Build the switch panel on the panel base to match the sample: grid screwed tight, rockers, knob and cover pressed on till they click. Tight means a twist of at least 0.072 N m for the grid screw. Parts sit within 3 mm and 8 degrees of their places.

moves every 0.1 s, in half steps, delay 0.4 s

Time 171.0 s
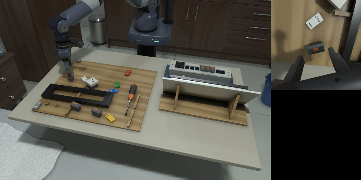C540 R416660481500600500516500401057e467576542

R502496501
R504496500
hold
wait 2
R501522503500504500500
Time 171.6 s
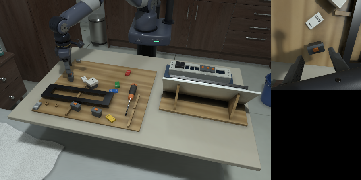C540 R416660481500600500516500401057e467575542

R500546504500506500500
R501552503
R501540503
R501524503
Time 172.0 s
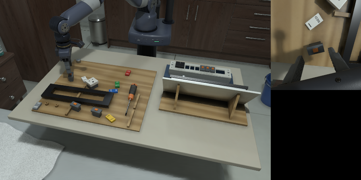C540 R416660481500600500516500401057e467576542

hold
hold
R502498501500502500460
R502498501500502500460
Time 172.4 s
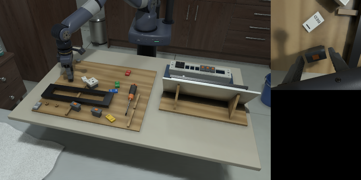C540 R416670481500600500513500401057e466580541

R501498503500500500460
R501498503498500499460
R501498503498500499490
R502498501499500502490
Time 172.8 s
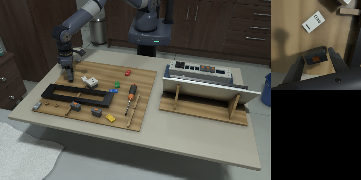C540 R416670481500600500512500401047e466580541

R502498501499500502490
R500498500500500500500
R499498502
hold
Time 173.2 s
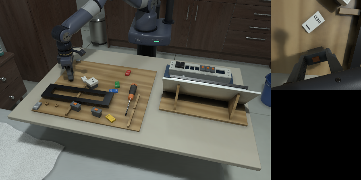C540 R416670481501600500512500401043e466580541

hold
R501464503
R506430502
R523406503500504500500
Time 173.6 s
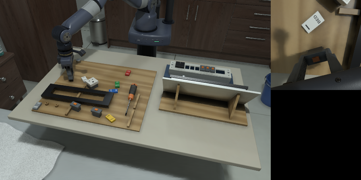C540 R416670481500600500512500401043e466580541

R550410505500508500500
R582432505500510500500
R607466508500508500500
R619490509501508498500
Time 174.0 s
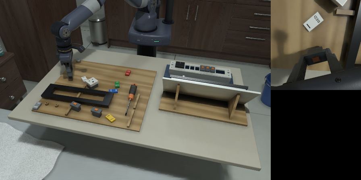C540 R417663481500600500512500401043e467576542

R623496510501508498500
R623500510500508500500
R623500510500508500500
R621498509501506498500
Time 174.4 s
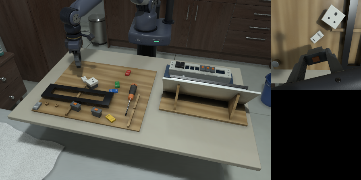C540 R433650482500600500506500400043e478561546

R619498509501506498500
R622500508500508500500
R624500508500508500500
R621500509501508498500
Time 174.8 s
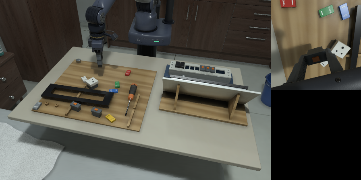C540 R459650484499600500500500400043e492550550

R621500509499508497500
R621500509498506499500
R620500511500506500500
R621500509501508498500
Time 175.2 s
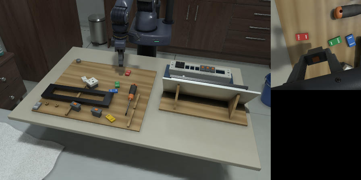C540 R486650485499600500495500400043e504544552

R622500508501508498500
R619500509501508498500
R621500509501508498500
R619500509499506497500
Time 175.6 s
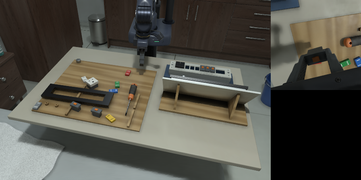C540 R515650487499600500488500401043e519541555

R622500508498506499500
R619500509500508500500
R618502511501508498500
R618504511501508498500
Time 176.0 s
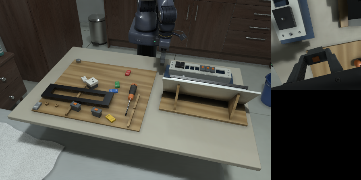C540 R538651488499600500483500401043e527542555

R608508509501506498500
R577520507501504498500
R542528504
R514520501498502499500
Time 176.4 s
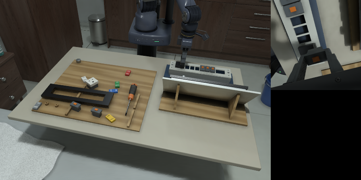C540 R568651490499600500477500403043e543546554

R504506501
hold
hold
hold
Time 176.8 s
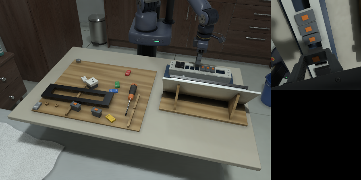C540 R582656491499600501474500403043e549550552

hold
R497498501
R496498500
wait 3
R499510502
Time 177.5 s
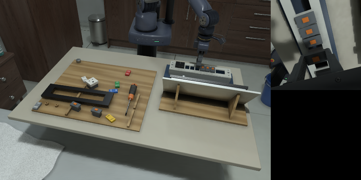C540 R582656491499600500474500403043e549550552

R499520502501498498500
R499522502
R499518504498500499500
R499510504
hold
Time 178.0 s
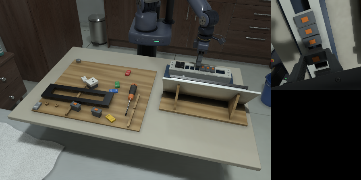C540 R582657491499600500474500404043e549550552

R497500501
hold
hold
hold
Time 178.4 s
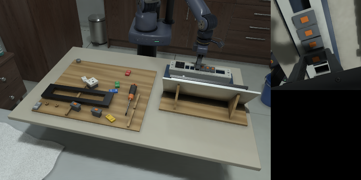C540 R582661491500600499474499403043e550552550

R497514501
R497530501500500500514
R497524501500500500510
R497508501
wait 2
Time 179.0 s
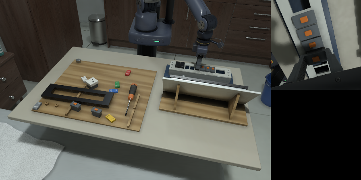C540 R582664491500600499474499403043e551553549

hold
R499468504500504500500
R491434501497512501504
R462418487490530503500
R428430476488544504500
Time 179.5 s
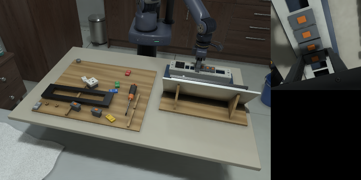C540 R582665491500600500474500403053e551554549

R402458465488546504500
R387486459488542502500
R381500457487542501500
R381502457487540501500
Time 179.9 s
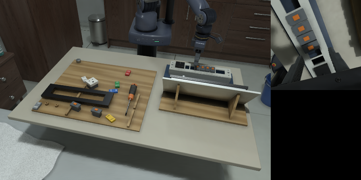C540 R577653489498600496460495409056e547548553

R382500455487540499500
R382500455486540499500
R384502452486540499500
R387502449486540499500
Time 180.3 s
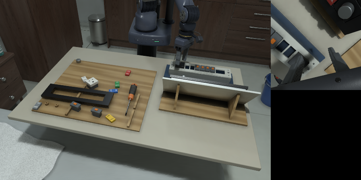C540 R553650480494599488433487427056e537544554

R389500443486540497500
R391500439484540496500
R394500436484538496500
R395500434483538495500
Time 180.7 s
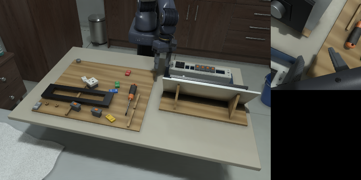C540 R525650468490597480412482456056e524546549

R399500430483538493500
R400500426483538493500
R403500425483538493500
R406500424482538491500
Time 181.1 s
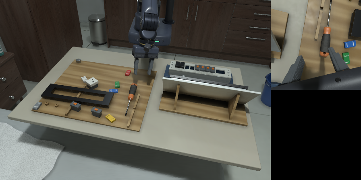C540 R505651456487596473403482481056e517550544

R404500421480538490500
R404502421480536490500
R414512429482534491500
R430526442484530491500
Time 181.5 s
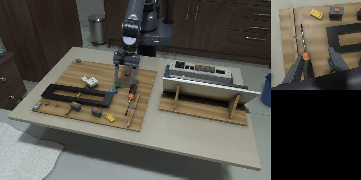C540 R481651438484592465402488515056e505563534

R458538464491518496500
R483540483
R498524495
R500508500
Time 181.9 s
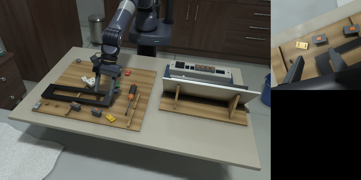C540 R464653424481589459408498538056e498576527

hold
R502498501498500499500
hold
hold
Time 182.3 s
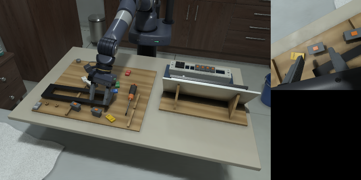C540 R460660420480589458410500543056e495587523

hold
hold
R501498503
R503498503
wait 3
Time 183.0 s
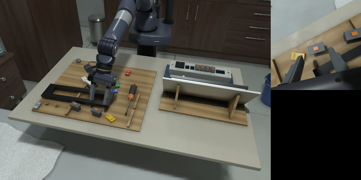C540 R460660420480588457410500543056e495586523

R492520493503494499500
R488540482508490497500
R487548480
R491536486
